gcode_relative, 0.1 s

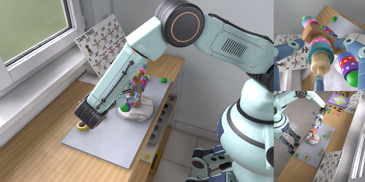R 440 96 204, 0 -96 -29, -10 29 -95, 62, tips 0 -39 146, 34 20 146, -34 19 146. Base. Camera 147 674 708, 31 -71 -63, -92 -40 -1

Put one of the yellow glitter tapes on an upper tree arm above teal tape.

G91 G1 X0.2 Y4.3 Z1.0 A0.0 B0.0 C0.0 S62.8
